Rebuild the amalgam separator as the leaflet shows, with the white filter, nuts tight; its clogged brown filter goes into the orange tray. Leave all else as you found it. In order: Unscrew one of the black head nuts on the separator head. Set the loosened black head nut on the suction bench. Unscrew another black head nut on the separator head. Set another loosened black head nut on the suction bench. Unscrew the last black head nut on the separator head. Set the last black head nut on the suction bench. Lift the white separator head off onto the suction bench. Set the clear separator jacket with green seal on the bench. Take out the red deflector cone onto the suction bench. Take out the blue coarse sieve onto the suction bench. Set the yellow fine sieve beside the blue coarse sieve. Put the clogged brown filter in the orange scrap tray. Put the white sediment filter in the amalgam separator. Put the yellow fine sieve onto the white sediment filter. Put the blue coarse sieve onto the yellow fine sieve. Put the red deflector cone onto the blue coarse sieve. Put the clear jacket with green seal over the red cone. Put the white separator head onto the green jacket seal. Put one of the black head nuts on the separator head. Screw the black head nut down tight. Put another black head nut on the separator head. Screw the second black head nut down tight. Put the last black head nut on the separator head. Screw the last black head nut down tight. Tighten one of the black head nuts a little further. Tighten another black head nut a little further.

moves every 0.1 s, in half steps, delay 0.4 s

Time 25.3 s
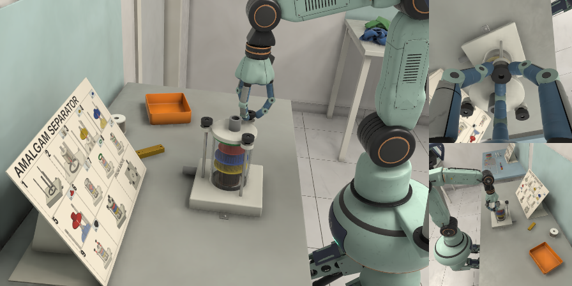C530 R533621490500600500551500414025t500480647i518510647m483509647e618542493

R500500500498608499500m499501500
R500500500500610500500
R500500500500610500500
R500500500500610500500
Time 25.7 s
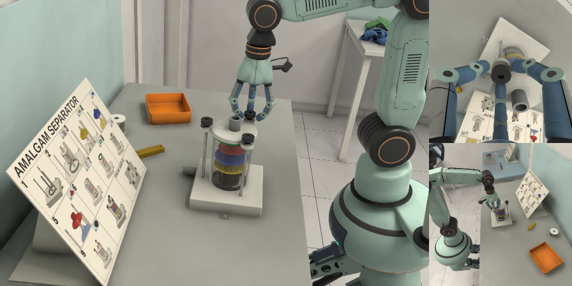C530 R533621490500600500479500402039t500473647i524514647m477513646e618542493

R500500500500610500500
R500500500500610500500
R500500500500610500500
R500500500500608500500
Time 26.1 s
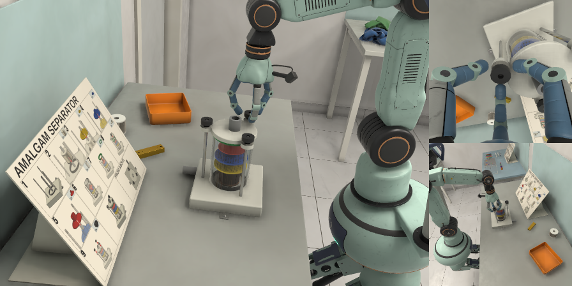C530 R533621490500600500414500450040t500472646i524514647m476514646e618542493

R500500500500608500500
R500500500500608500500
R500500500500610500500
R500500500500608500500
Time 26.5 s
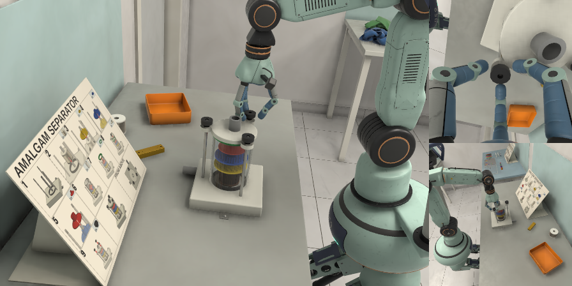C530 R533621490500600500405500531040t500472646i524514647m476514646e618542493

R500500500500610500500
R500500500500608500500
R500500500502608501500
R500500500502610501500
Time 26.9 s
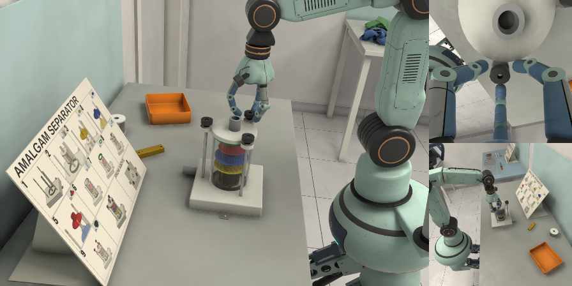C530 R533621490500600500459500591040t500472646i524514647m476514646e618542493

R500500500500610500500
R500500500500610500500
R500500500500602500500t500504500i496497500m504497500
R500500500500564500500
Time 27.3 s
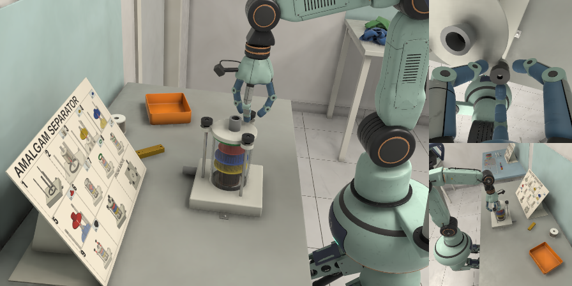C530 R533621490500600500539500592040t500472646i524514647m476514646e618542493

R500500500500522500500t500504500i496498500
Rt500504500i496498500m504498500
R500500500500500500500t500504500i496498500m504498500
Rt500504500i496498500m504498500
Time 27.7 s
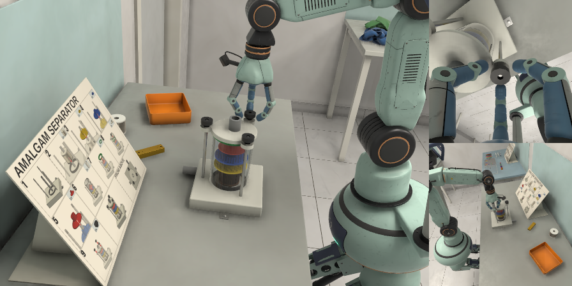C530 R533621490500600500594500534039t500473646i524514647m476514646e618542493

Rt500504500i496497500m501500500
R500500500500492500500t500500501i499499499m501499499
R500500500500454500500t500505498i491495496m509495496
R501500498500412500500t500510495i486492492m516491492
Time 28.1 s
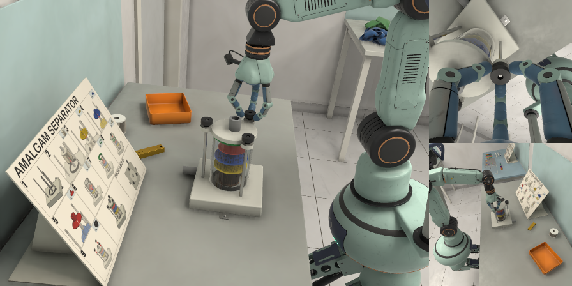C530 R533621490500600500597500525028t500478646i519511647m481511647e618542493

R501500498500394500500t500512494i485491492m517491492
R500500500500390500500t500513494i483491491m518491491
R500500500500392500500t500514493i482490490m520490489
R500498500500390500500t500515493i481490489
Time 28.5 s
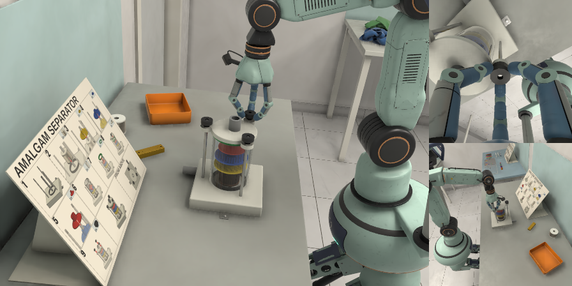C530 R533621490500600500592500540026t500479647i517510647m481510647e618542493

R500498500500392500500
R502498501500392500500
R502498501500390500500
R502498501500390500500
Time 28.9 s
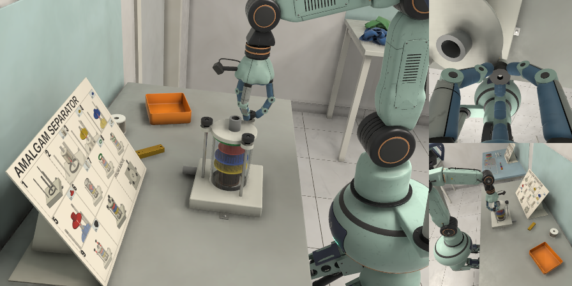C530 R532621490500600500534500594023t500481646i516509646m482509646e618542493

R500498503500390500500
R500498503500392500500
R500498503500390500500
R500498503500392500500
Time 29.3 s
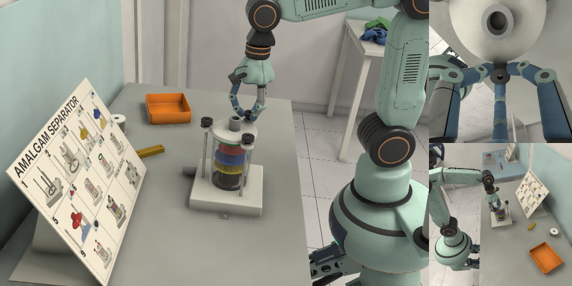C530 R533621490500600500453500588023t500481646i516509646m482509646e618542493

R500498503500392500500
R497498503500392500500
R497498503500390500500
R497498503500388500500
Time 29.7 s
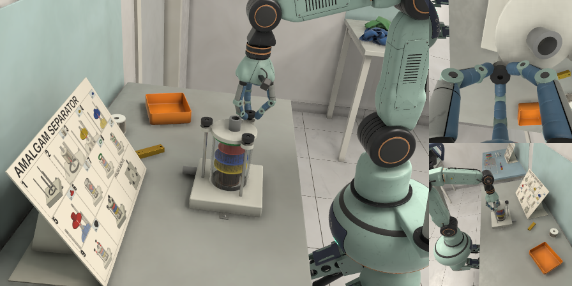C530 R533621490500600500403500524023t500481646i517508646m483510646e618542493

R497498503500392500500
R497498503502392501500i480492490m519489489
R497498500502390501500
R497498500500388500500
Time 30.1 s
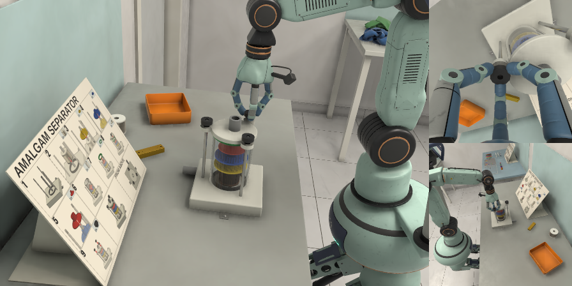C530 R533621490500600500417500444022t500481646i517508646m483510646e618542493

R497498500500390500500
R497498500500390500500
R497498500500390500500
R498498499500398500500t500511494i485493492m515491492
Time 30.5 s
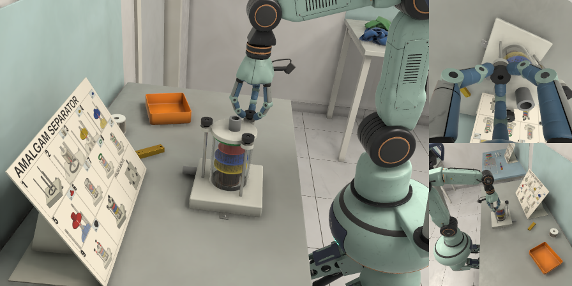C530 R533621490500600500485500401023t500481646i517509646m483510646e618542493

R498498499500436500500t500504499i495497498m505497498
R498498499499486502500t500499500i501500500m499501500
R498500499500544503500t500497500i503501500m498502500
R498500499502588501500t500495500i504502500m496502500
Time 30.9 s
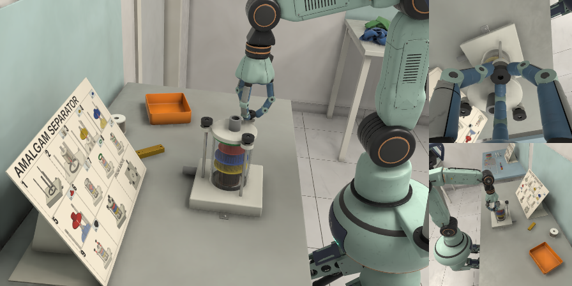C530 R533621490501600500564500423023t500481646i517509646m483510646e618542493

R500500500500608500500t500493500i505505500m494502500
R500500500500610500500i505505500m495502500
R500500500500610500500i503503500m497502500
R500500500500610500500i501501500m499501500
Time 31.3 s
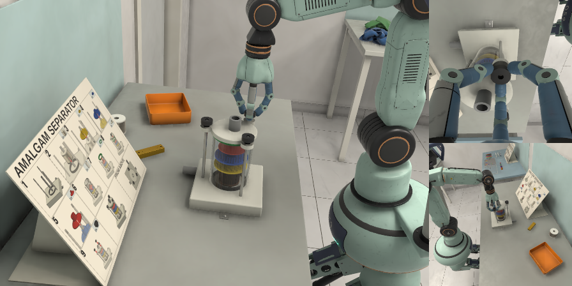C530 R533621490500600500574500432027t500479646i519509647m481511647e618542493

R500500500498608499500
R500500500498608499500
R499500502500610500500
R500500500500608500500
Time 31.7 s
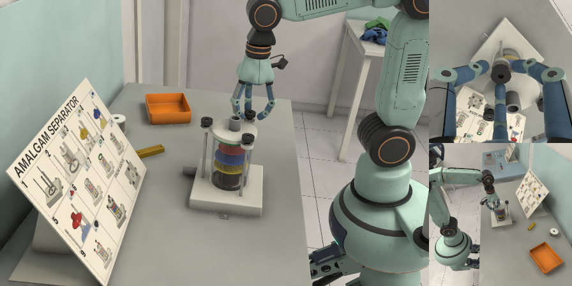C530 R533621490500600500500500400039t500473646i524514647m476513647e618542493

R500500500500610500500
R500500500500610500500
R500500500500608500500
R500500500500610500500
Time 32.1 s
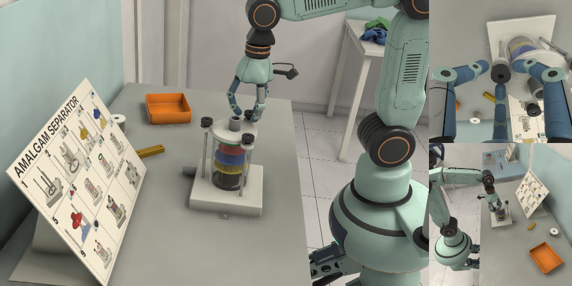C530 R533621490500600500426500432040t500472646i524514647m476514647e618542493

R500500500500610500500
R500500500500610500500
R500500500500608500500
R500500500500610500500
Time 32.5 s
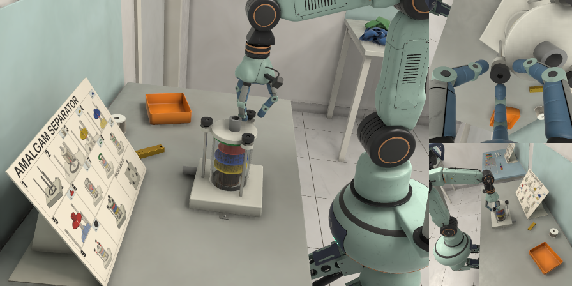C530 R533621490500600500400500510040t500472646i524514647m476514647e618542493

R500500500500608500500
R500500500500608500500
R500500500500608500500
R500500500502610501500
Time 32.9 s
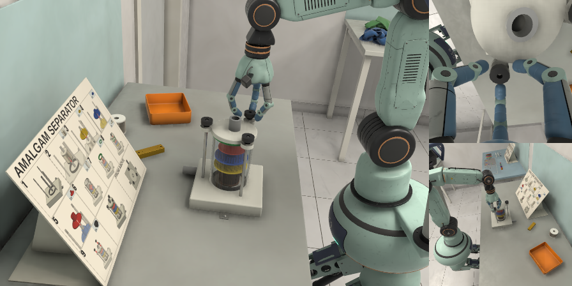C530 R533621490500600500441500581040t500472646i524514647m476514647e618542493

R500500500502610501500
R501500498500610500500
R501500498500608500500
R500500500500602500500t500504500i496497500m504498500
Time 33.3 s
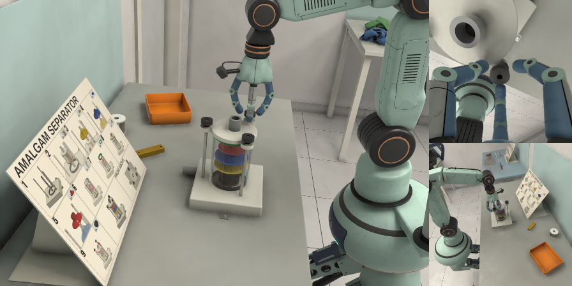C530 R532621490500600500520500598040t500472646i524514647m476514647e618542493

R500500500500562500500
R500500500500524500500t500504500i495497500m504498500
Rt500504500i495497500m504497500
Rt500504500i495498500m504497500
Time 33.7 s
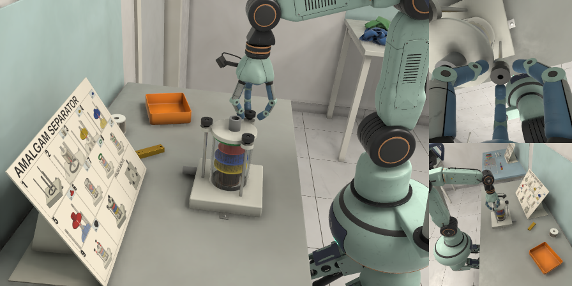C530 R533621490500600500586500551040t500472646i524514647m476514647e618542493

Rt500504500i495497500m504497500
Rt500499500i499499499m501500499
R500500500500492500500t500505498i492495496m508496496
R500500500500454500500t500512494i484491491m516491491
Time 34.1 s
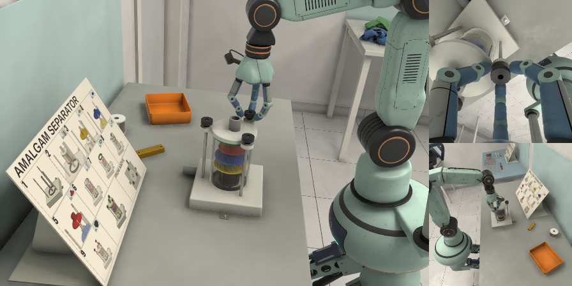C530 R533621490500600500597500524030t500477646i519511647m480512647e618542493

R500500500500412500500t500517492i479488488m521489488
R500500500500392500500t500515493
R500498500500390500500i481489489m520490489
R500498500500390500500
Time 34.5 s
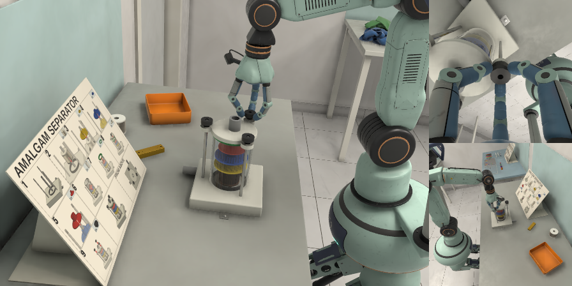C530 R533621490500600500596500527026t500478646i518510647m481510647e618542493

R500498500500390500500
R502498501500390500500
R502498501500390500500
R500498500500390500500
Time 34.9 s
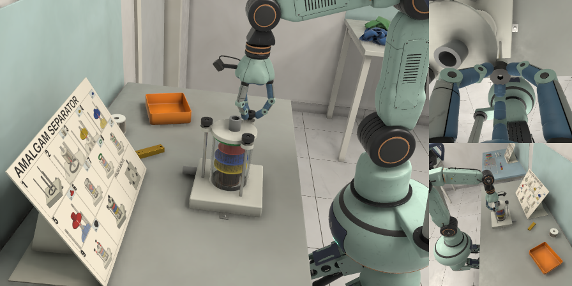C530 R533621490500600500553500585023t500480646i516509646m482509646e618542493

R500498500500390500500
R500498503500390500500
R500498503500390500500
R499498502500392500500
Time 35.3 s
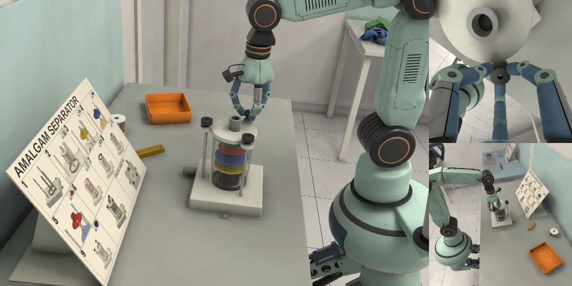C530 R533621490500600500473500596023t500480646i516509646m482509646e618542493

R499498502500392500500
R499498502500390500500
R499498502500390500500
R499498502500392500500
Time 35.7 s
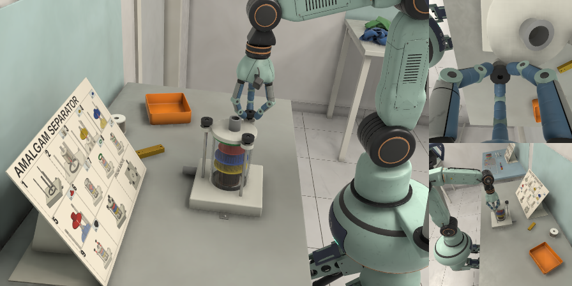C530 R533621490500600500410500543023t500480646i516509646m483509646e618542493

R499498502502390501500
R499498502502390501500
R499498502500390500500
R499498502500390500500
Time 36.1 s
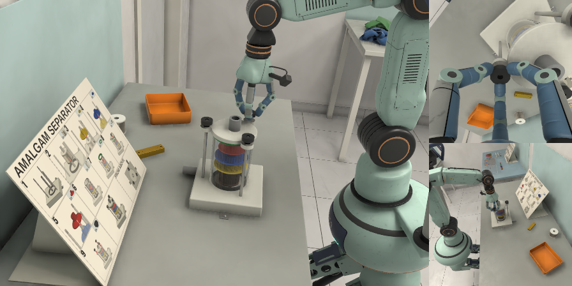C530 R533621490500600499407500463023t500480646i516509646m483509646e618542493

R499498502500388500500
R497498500502390501500
R497498500502390501500
R500498500500390500500
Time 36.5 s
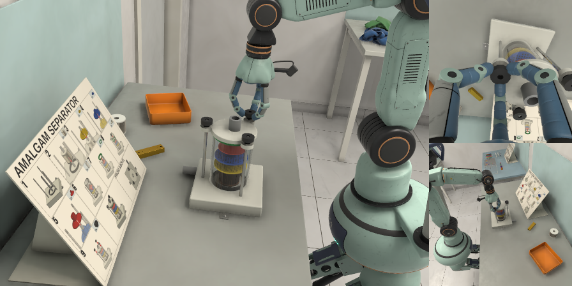C530 R533621490500600500465500406023t500480646i516509646m483509646e618542493

R500498500500390500500
R500498500500390500500
R500498500500398500500
R500498500500436500500
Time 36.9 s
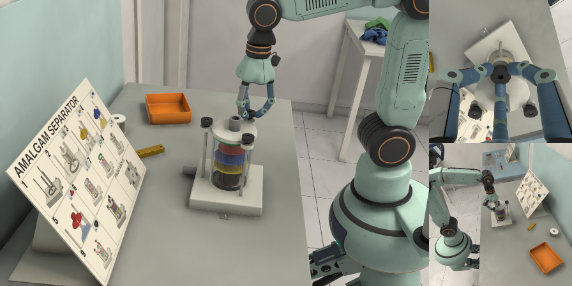C530 R533621490500600500546500411023t500480646i517509646m483509646e618542493

R500494500
R500494500500496500500i479491488
hold
hold
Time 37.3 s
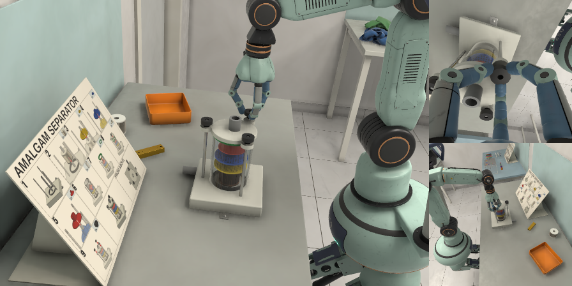C530 R533620490500600500596500473023t500480646i517508646m483510646e618542493

R498462499500504500500t500513494i481493490m516489491
R502430491500512500500t500511495i484495492m514491493
R514442465500546500500t500509496i486496493m512492494
R525474437500584500500t500508497i488496495m511494495
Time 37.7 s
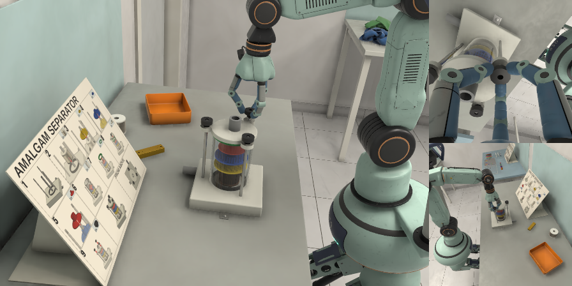C530 R533619490500600500599500483023t500480646i517508646m483510646e618542493

R530494423500602500500t500507497i489496495m510494495
R533504420498606499500i490496496m510495496
R534510418498608499500t500506498i491496496
R533510420498604499500m509495496
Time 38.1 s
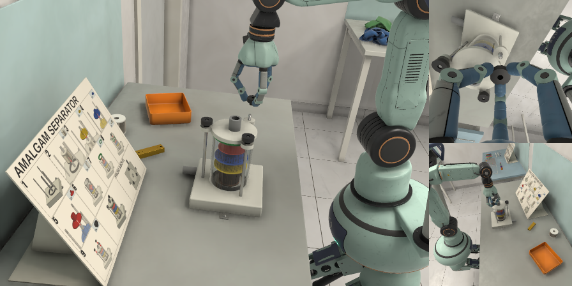C530 R534609487500600500594500467023t500480646i516509646m482510646e621542494

R525510437498582499500i492496496
R519514453498564499500i492497496
R518526455497562500500m509496496
R520542449497570500500
